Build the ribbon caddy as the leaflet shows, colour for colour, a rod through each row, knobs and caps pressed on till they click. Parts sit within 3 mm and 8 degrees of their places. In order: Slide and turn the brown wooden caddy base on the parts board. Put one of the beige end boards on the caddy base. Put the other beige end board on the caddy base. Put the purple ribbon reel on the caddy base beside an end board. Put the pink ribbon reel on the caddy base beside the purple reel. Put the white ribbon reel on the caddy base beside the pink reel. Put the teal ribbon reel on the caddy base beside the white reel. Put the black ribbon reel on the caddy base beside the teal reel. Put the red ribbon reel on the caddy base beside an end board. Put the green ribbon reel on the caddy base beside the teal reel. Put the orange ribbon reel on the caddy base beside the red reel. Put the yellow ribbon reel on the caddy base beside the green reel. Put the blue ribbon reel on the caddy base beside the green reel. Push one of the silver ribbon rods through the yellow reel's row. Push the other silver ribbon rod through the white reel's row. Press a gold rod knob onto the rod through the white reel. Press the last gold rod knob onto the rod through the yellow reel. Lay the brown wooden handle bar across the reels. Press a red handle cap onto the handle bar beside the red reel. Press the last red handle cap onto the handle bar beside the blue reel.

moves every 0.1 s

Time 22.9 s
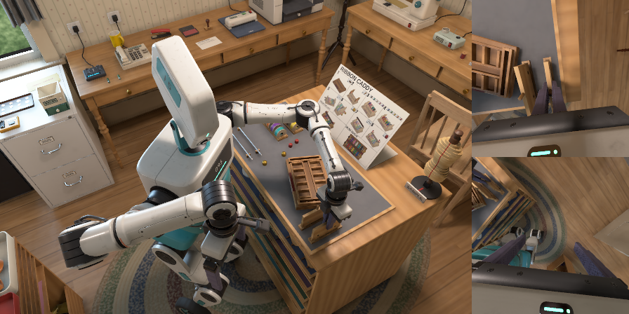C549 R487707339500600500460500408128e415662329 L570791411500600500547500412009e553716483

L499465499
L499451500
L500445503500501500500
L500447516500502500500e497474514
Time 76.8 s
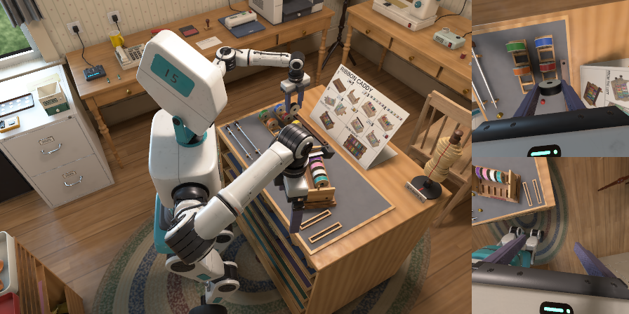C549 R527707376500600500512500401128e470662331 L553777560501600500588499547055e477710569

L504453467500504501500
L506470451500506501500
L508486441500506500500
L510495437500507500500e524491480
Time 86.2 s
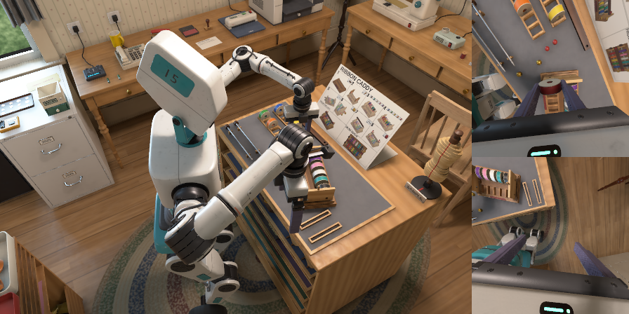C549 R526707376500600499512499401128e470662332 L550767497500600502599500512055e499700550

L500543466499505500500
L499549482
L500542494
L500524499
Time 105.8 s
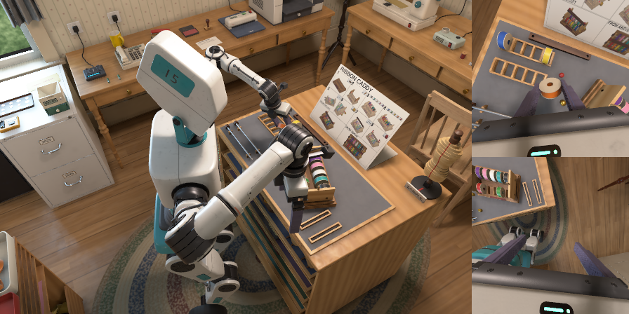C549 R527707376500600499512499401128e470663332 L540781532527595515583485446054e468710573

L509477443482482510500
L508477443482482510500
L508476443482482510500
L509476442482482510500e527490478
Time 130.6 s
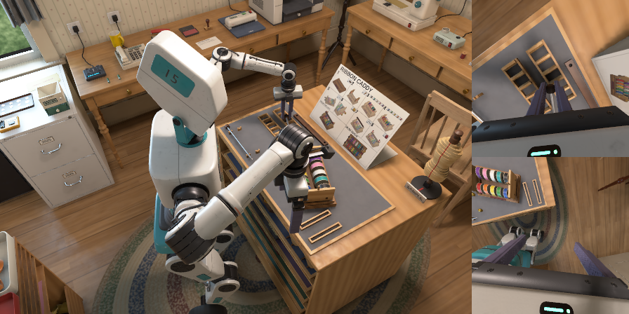C549 R527707376500600500512500401128e470662332 L545795566500600500600500508023e472712572

L499498495499500500500
L499499495499500500500
L499500495
L499500494
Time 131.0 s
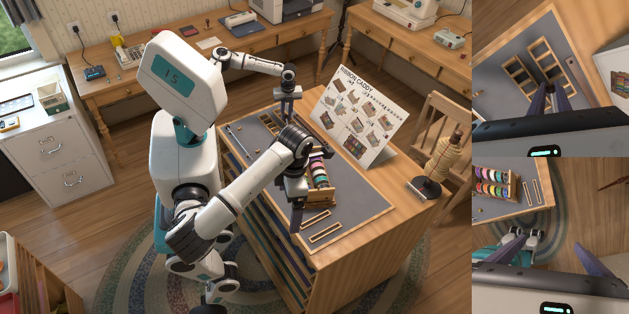C549 R527707376500600500512500401128e470662332 L545795563500600499600500508023e472712572

L500500494
L500499495
L500499495
L500500496
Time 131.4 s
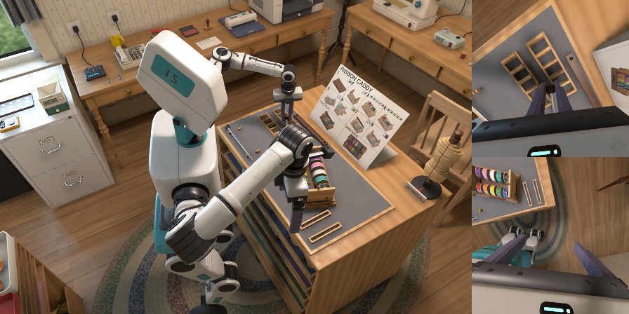C549 R527707376500600500512500401128e470662332 L545795561500600499600500508023e472712572

L500500497
L501500497
L501500497
L500500500
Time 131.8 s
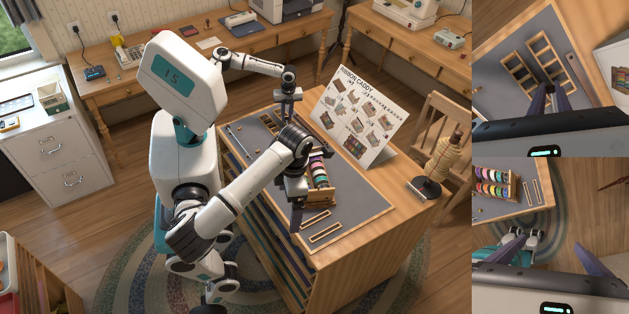C549 R527707376500600500512500401128e470662332 L545795560500600499600500508023e472712572

hold
hold
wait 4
L502500500
L503500500
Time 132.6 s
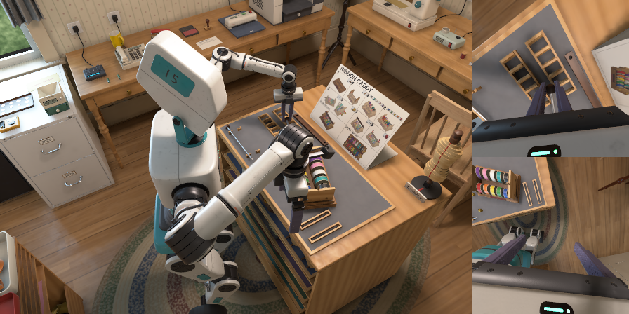C549 R527707376500600500512500401128e470662332 L545795560500600499600500508023e472712572

L500500500
L497499500
L498500500
L501502499
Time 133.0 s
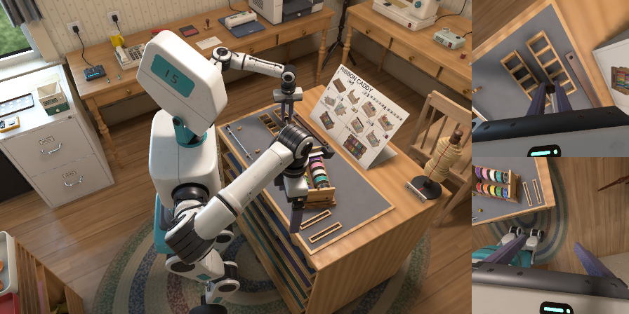C549 R526707376500600500512500401128e470662332 L545795560500600499600500508023e472712572

L502501499
L501497499
L499498500
L497502500
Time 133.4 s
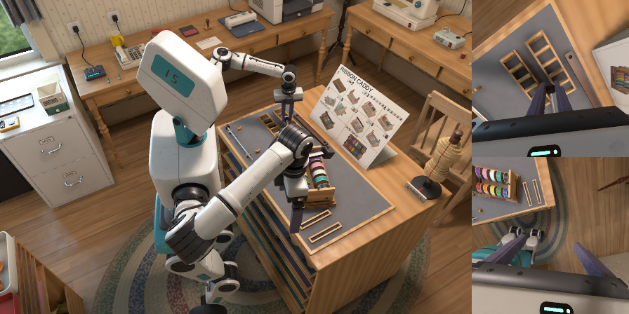C549 R527707376500600500512500401128e470662332 L545795560500600499600500508023e472712572

L499502500
L501500499
hold
hold
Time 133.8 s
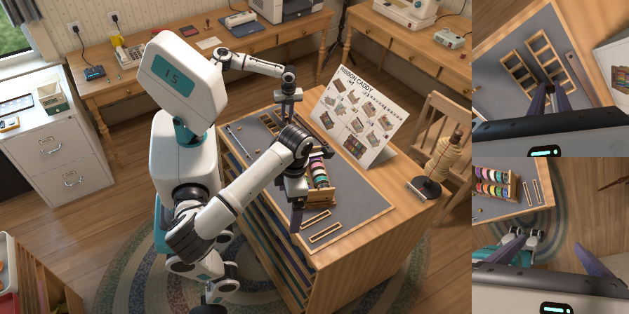C549 R527707376500600500512500401128e470662332 L545795560500600499600500508023e472712572

hold
L500499499
L500499497
L500500495
L500500495
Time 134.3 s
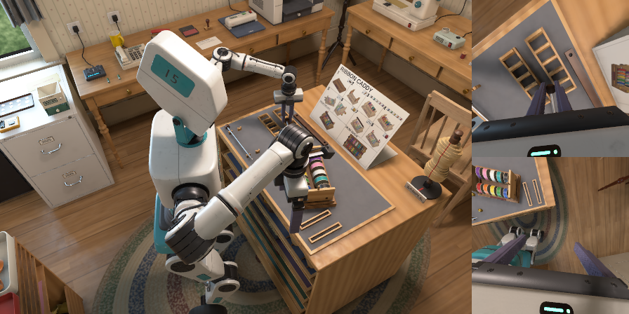C549 R527707376500600500512500401128e470662332 L545795558500600499600500508023e473712572

L500500495
L501500495
L501500496
hold
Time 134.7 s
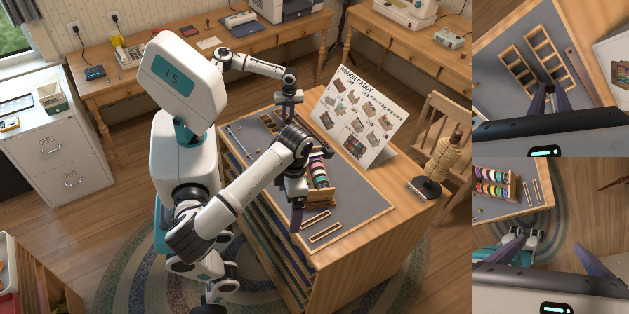C549 R527707376500600500512500401128e470662332 L545795557500600499600500508023e473712572

hold
hold
L499500488
L499500475499499500500
L500500466
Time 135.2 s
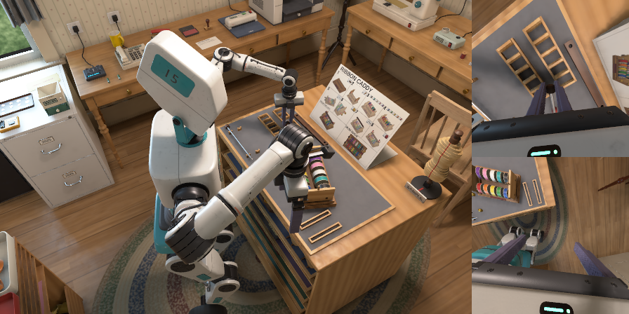C549 R527707376500600500512500401128e470662332 L545795551500600499600500509023e474712571

L501500463
L502499462e516493490
L503499462
L502499462
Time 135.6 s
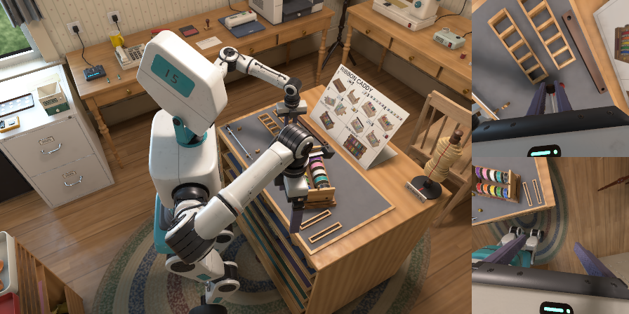C549 R527707376500600500512500401128e470662332 L547795537500600499600500509023e481710567

L501500462
L501499462
L502499461
L502499464
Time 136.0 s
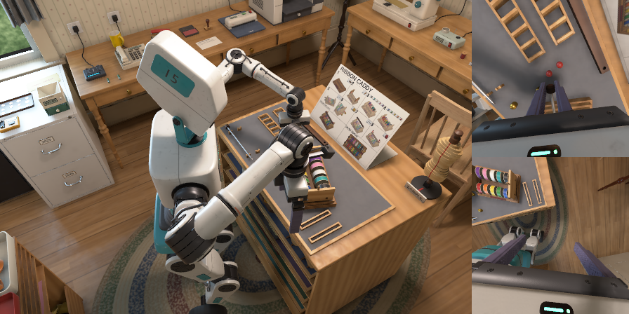C549 R527707376500600500512499401128e470662332 L548795520500600499600500509023e489709562

L501499470e515496486
L500499483e508494491
L500499494e502497497
Le500501500
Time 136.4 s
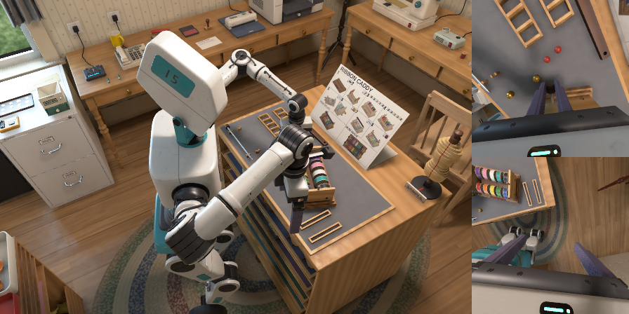C549 R527708376500600500512500401128e470663332 L549795510500600499600500509023e493707558

hold
hold
L500500498
L501500496500501500500
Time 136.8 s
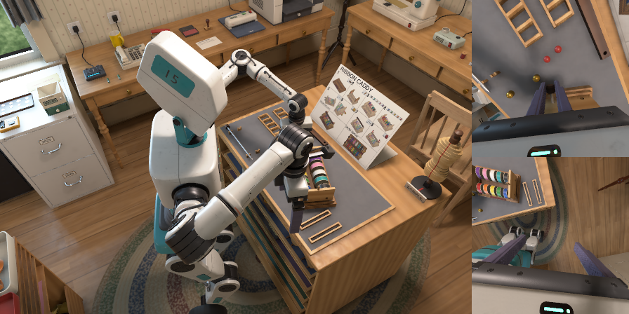C549 R527707376500600500512500401128e470663332 L549795510500600498600500509023e493708558

L501501495
L501501495501500500500
L501500495
L500499495
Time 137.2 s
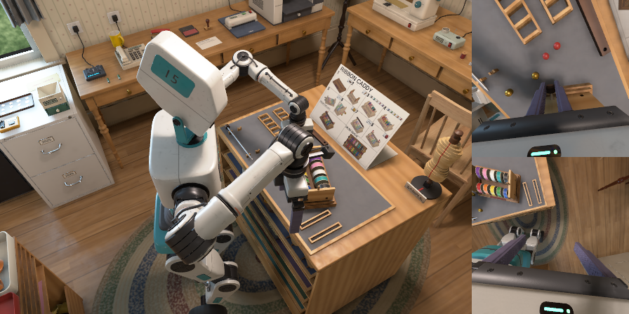C549 R527707376500600500512500401128e470663332 L549795507500600499600500508023e495708556

L500499495
L500500495
L501501496
L501501496
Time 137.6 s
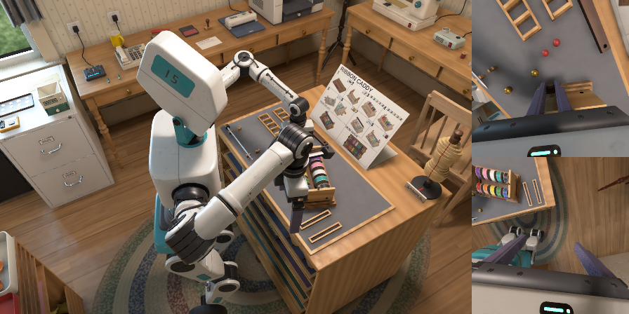C549 R527707376500600500512500401128e470663332 L549795505500600499600500508023e496708555

L500500497
L500500497
L500500496
L500500500
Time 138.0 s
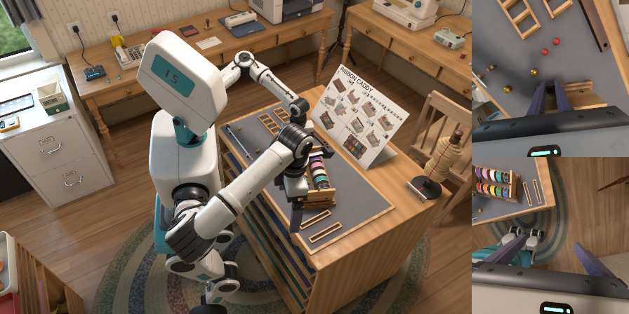C549 R527707376500600500512499401128e470663332 L549795505500600500600500509023e497708554

hold
hold
hold
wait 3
L500499500
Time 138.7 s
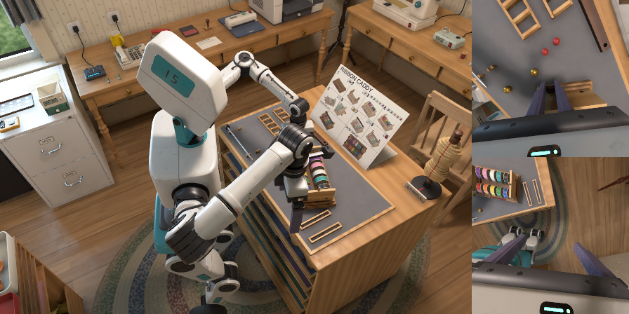C549 R527707376500600500512500401128e470663332 L549795505500600499600500508023e497708555

L499498500501500500500
L499498500500500500500
L500500499498499500500
L500501499498500500500
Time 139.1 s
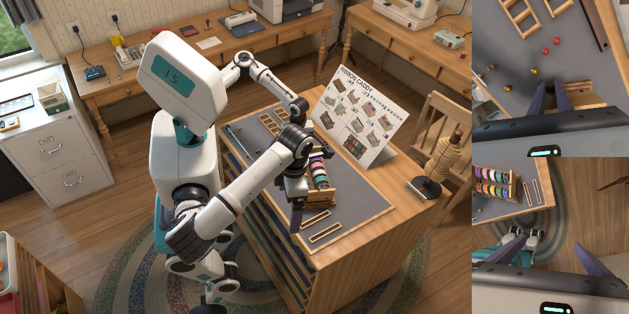C549 R527707376500600500512500401128e470663332 L549795504500600499600500509023e496708555

L500500500500502500500
L500499500501501500500
L500499500501498500500
L500500500499499500500
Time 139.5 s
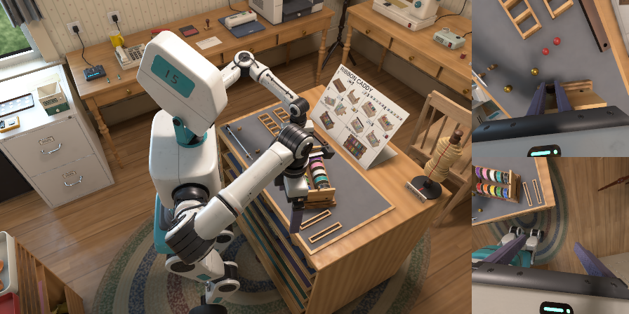C549 R527707376500600500512500401128e470663332 L549795504500600500600500509023e497708555

L500500499498501500500
L500500499499501500500
L500500499500500500500
hold
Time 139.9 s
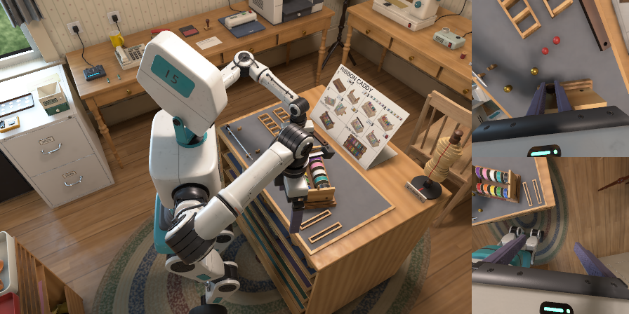C549 R527707376500600500512500401128e470663332 L549795504500600499600500508023e496708555

hold
hold
hold
L500499498
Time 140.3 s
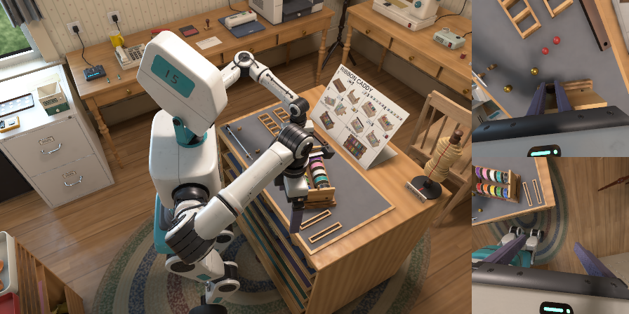C549 R527707376500600500512500401128e470663332 L549795504500600499600500508023e496708555

L500499496
L500500495
L501500496501500500518
L501500497
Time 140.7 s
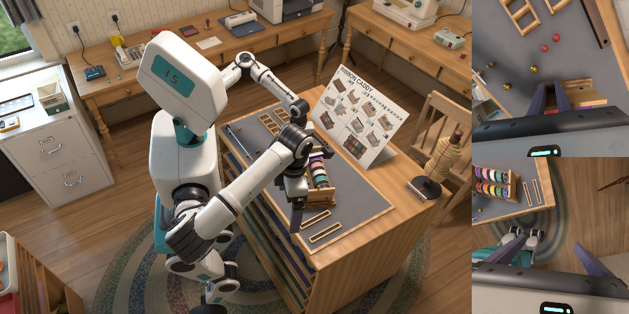C549 R527707376500600500512500401128e470663332 L550795502500600500600500508023e498708554

L500500499
hold
hold
hold
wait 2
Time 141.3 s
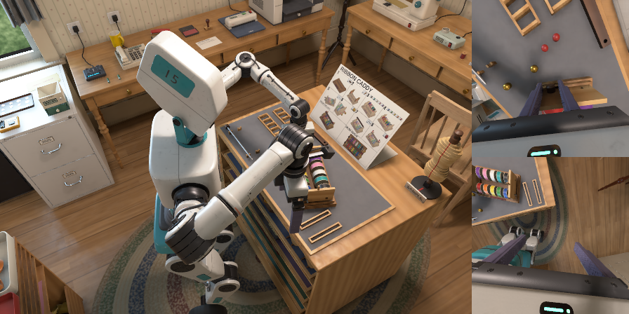C549 R527707376500600500512500401128e470663332 L549795502500600499600500508041e498708553

L498485506
L494471514500499500494
L482470524500497500500
L468478532500495500500
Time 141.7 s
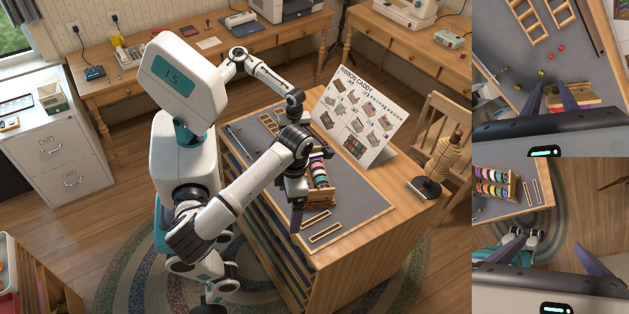C549 R527707376500600500512500401128e470663332 L544784510501600499599499512035e491705559

L459491535500494500504e456498533
L454502536500493501500
L453508535500493501500
L453510534501493501500
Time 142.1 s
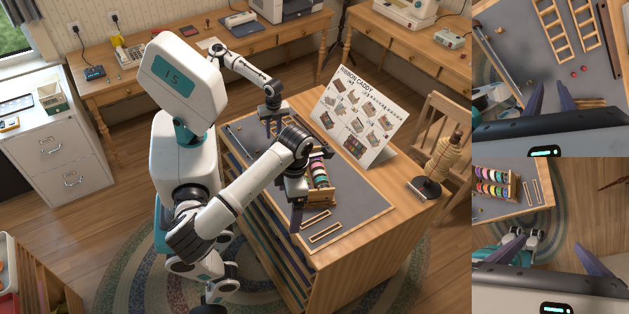C549 R527707376500600500512500401128e470663332 L523785524502600499598499521035e469707572

L453510535501493501500
L454508536500492501500
L454508537500492502500
L454508536501493502500
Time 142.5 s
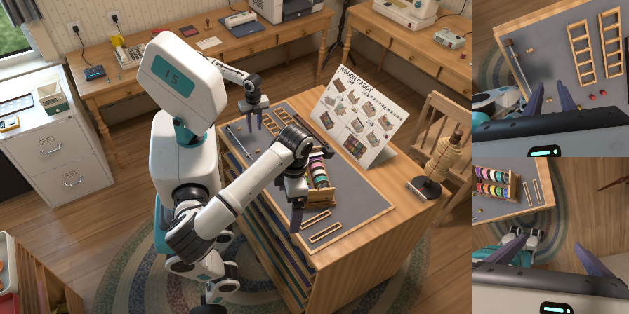C549 R527707376500600500512500401128e470663332 L503788539501600499595499533035e442719579

L453508535501493501500
L452508535501493501500e432534486
L453509536501493501500e437533478
L455509534501493501500
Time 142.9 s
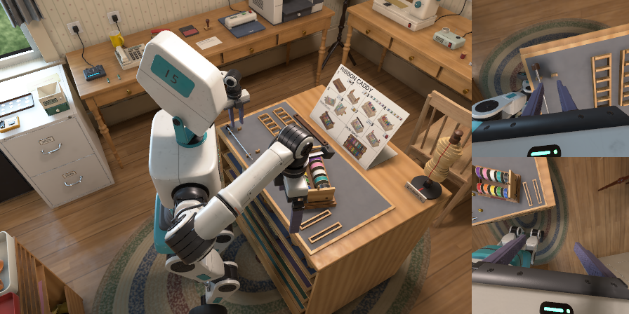C549 R526707376500600500512500401128e470663332 L482792554501600499591499542035e412734572

L460508529501494501500e453508475
L468506523501495501500e465500479
L482503514e483497489
L494501505501499501500e497497498
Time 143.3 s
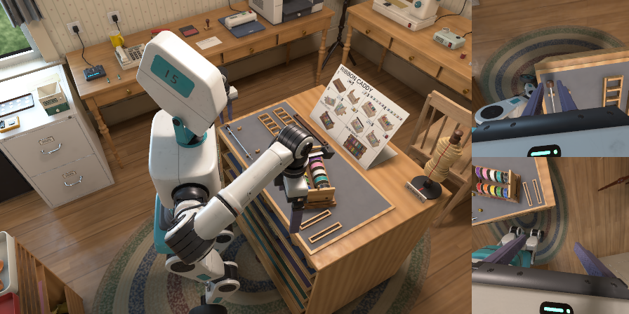C549 R526707376500600500512500401128e470663332 L471794561501600500588499548035e396736562

Le502500501
hold
hold
L500510500
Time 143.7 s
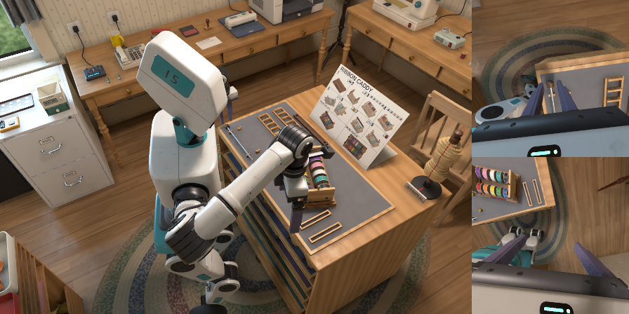C549 R527707376500600500512500401128e470663332 L471794561500600501588499548035e396736562

L500520499
L500523499
L500521499499501500500
L500513499e499503499
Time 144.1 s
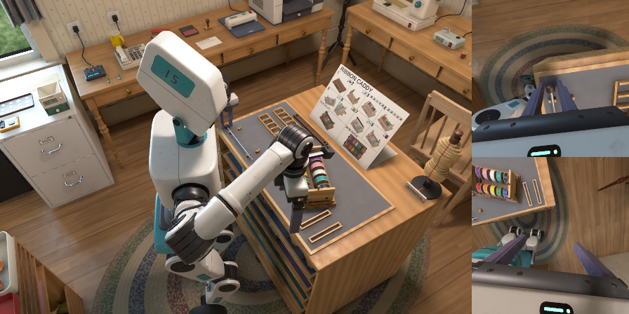C549 R527707376500600500512500401128e470663332 L471804561500600500588501547035e396735562

hold
hold
L500499500500499500466
hold
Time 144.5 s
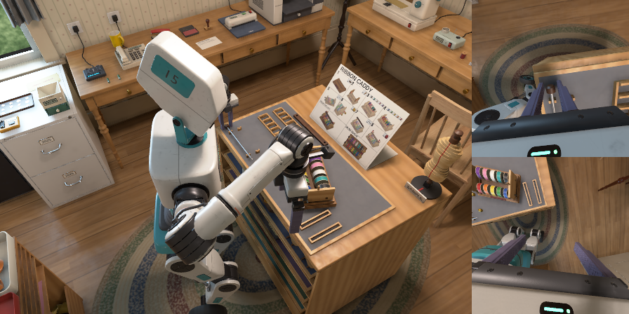C549 R527707376500600500512500401128e470663332 L471804561500600500588500548035e396736562

hold
hold
hold
hold
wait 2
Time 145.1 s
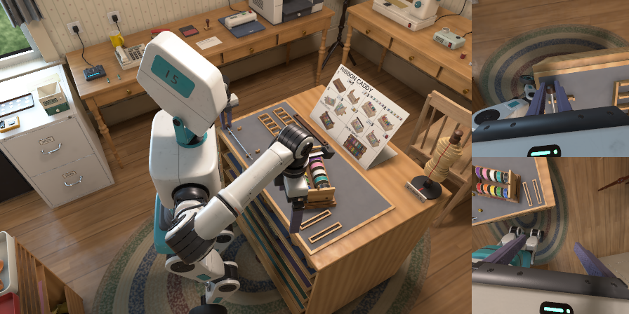C549 R527707376500600500512500401128e470663332 L471804561500600500588500548023e396736562

L506486501500501500500
L514473503500502500500
L531475506500504500500
L547485509500506500500e549487527
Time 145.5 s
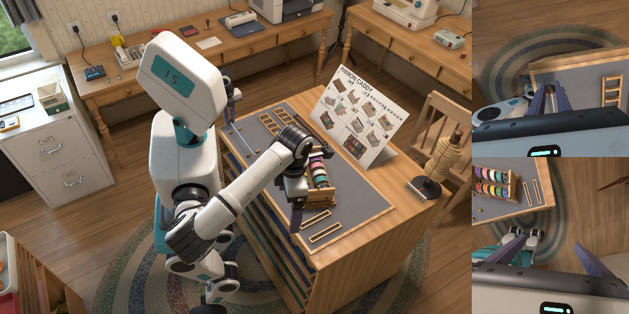C549 R526707376500600500512500401128e470663332 L477796562500600500590500545023e403734567

L557494510500507500500e558484526
L560499509500508499500
L559500508500508499500
L557500508500508499500
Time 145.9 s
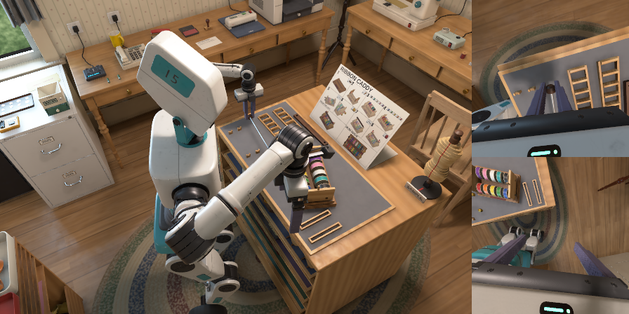C549 R527707376500600500512499401128e470663332 L503794567499600499594501534023e429724578

L558500508500507498500
L558501508500507498500
L557501508501508499500
L556502507501508499500e553486488
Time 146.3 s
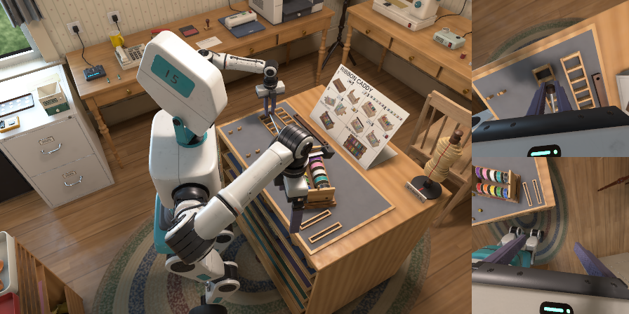C549 R527707376500600500512499401128e469663332 L525794571499600499597501525023e455716578

L556502507500507499500e554489483
L557502507500507499500e555493477
L557503502501508499500
L554502494501507499500
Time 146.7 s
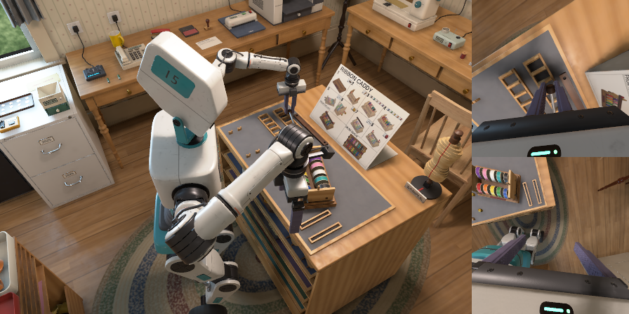C549 R527707376500600500512500401128e470663332 L550795575499600499599501514023e480713568

L537502485501505499500
L519501480
L508500485500501499500
L503500492
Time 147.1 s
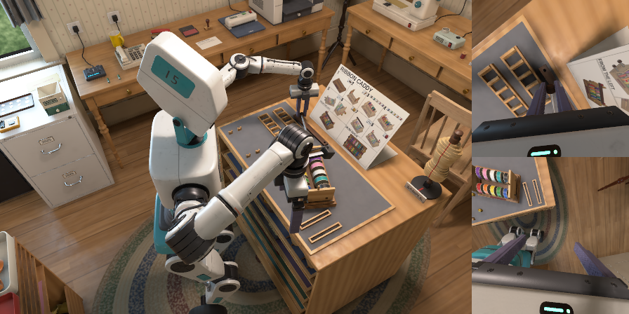C549 R526707376500600500512500401128e470663332 L564795568500600501600500507023e491714561

L501500497
L500500499
hold
hold
L499500499
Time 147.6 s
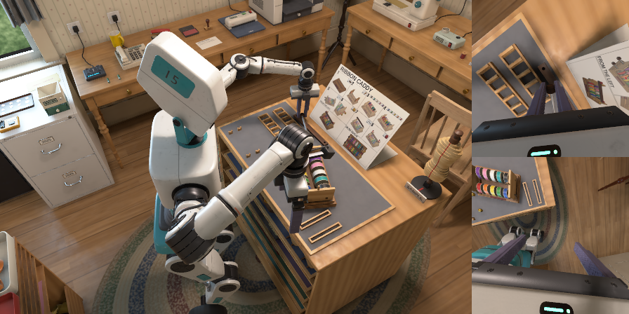C549 R527707376500600500512500401128e470663332 L564795567500600500600500507023e491714561

L498500497
L498499496500499500500
L498499495
L499500495
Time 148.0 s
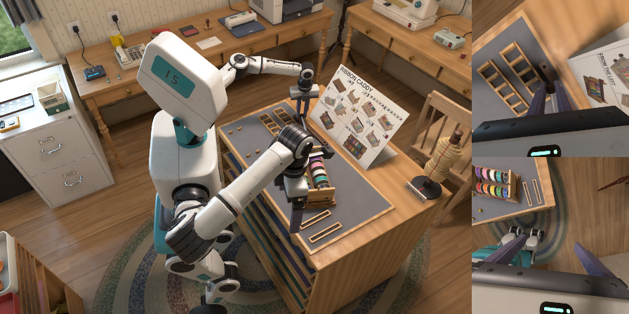C549 R527707376500600500512500401128e470663332 L564795565500600500600500508023e490714561

L499500494499500500500
L500500494
L500500495
L500500496
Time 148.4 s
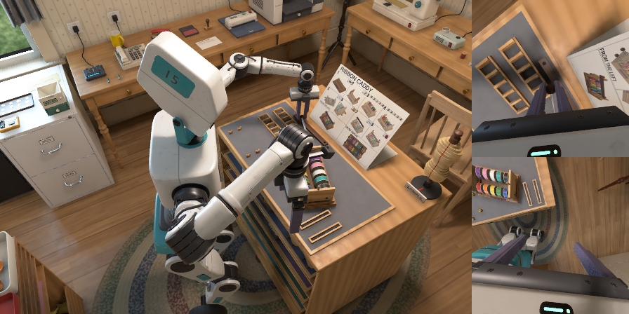C549 R527707376500600500512500401128e470663332 L564795563500600499600500508023e490714562

L500500497
L500500497
L500500497
L500500496
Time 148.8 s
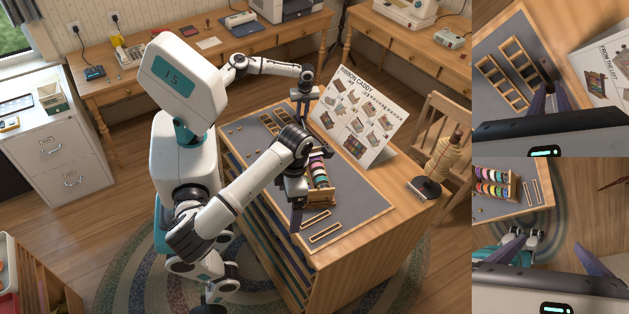C549 R527707376500600500512500401128e470663332 L564795562500600499600500508023e490714562

L500500500
hold
hold
hold
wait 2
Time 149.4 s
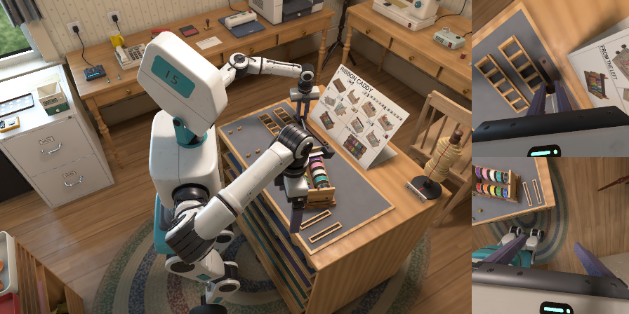C549 R527707376500600500512500401128e470663332 L564795562500600499600500508023e490714562

hold
L502499500
L504499500
L502499500501500500500
L498499500
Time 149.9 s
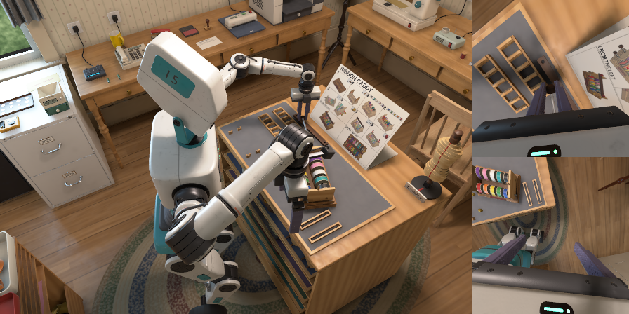C549 R527707376500600500512500401128e470663332 L565795562500600499600500508023e491714561

L498500500
L500502500
L501501500
L501497499
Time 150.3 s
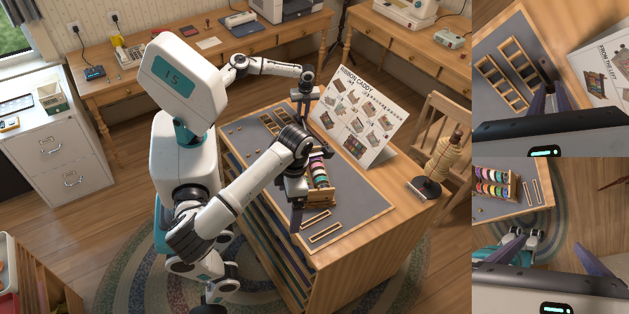C549 R527707376500600500512500401128e470663332 L564796562500600500600500508023e491714561

L500498499
L498501499
hold
L501500500
